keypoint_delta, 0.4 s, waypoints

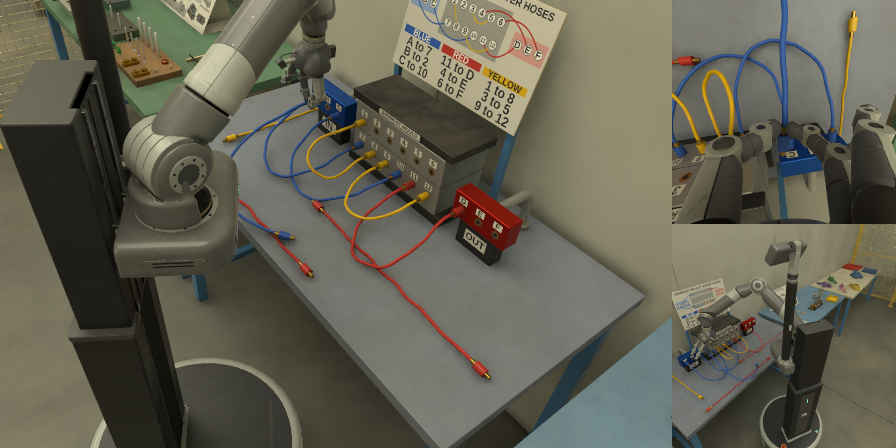R -30 818 1412, -3 99 12, -46 -12 88, 4, tips 0 -15 175, 30 103 174, 0 12 176, -30 103 174. Base. Camera 1026, 3 67 74, 100 -5 0

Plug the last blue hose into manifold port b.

R483566561497499510497499499t500527486i500506496m500462478r500506496 B500500500
